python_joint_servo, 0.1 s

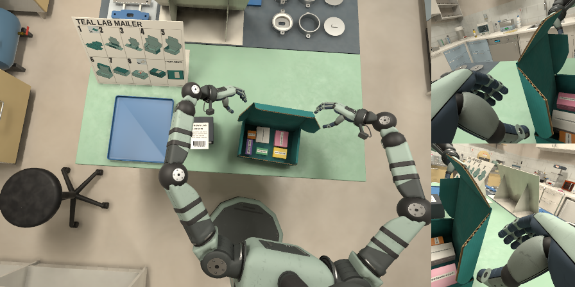R joints 113 31 48 61 -9 -54 -31, 618 -98 1049, -30 58 -76, 74 64 20, 52, tips 13 7 104, 17 72 105, 4 71 105, -10 72 102. L joints 112 42 49 54 -3 -67 -41, 613 229 1048, -26 -60 -76, -77 61 -21, 52, tips 13 -7 105, 18 -72 106, 3 -71 105, -11 -72 102. Torso joints 687. Base. Camera 284 270 1964, 18 2 -98, 18 -98 1
right.servo_j([1.974, 0.538, 0.841, 1.069, -0.163, -0.946, -0.541])
right.gripper.move(0.052)
right.move_thumb(0.013, 0.007, 0.104)
right.move_index(0.017, 0.072, 0.105)
right.move_middle(0.004, 0.071, 0.105)
right.move_ring(-0.010, 0.072, 0.102)
left.servo_j([1.955, 0.735, 0.862, 0.947, -0.059, -1.170, -0.722])
left.gripper.move(0.052)
left.move_thumb(0.013, -0.007, 0.105)
left.move_index(0.018, -0.072, 0.106)
left.move_middle(0.003, -0.071, 0.105)
left.move_ring(-0.011, -0.072, 0.102)
torso.move(0.687)
base.move(0.000, 0.000, 0.000)

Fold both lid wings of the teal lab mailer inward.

right.servo_j([1.992, 0.515, 0.840, 1.128, -0.154, -0.878, -0.528])
right.move_middle(0.004, 0.072, 0.105)
left.servo_j([1.993, 0.740, 0.848, 1.059, -0.049, -1.080, -0.711])
left.gripper.move(0.053)
left.move_middle(0.003, -0.072, 0.105)
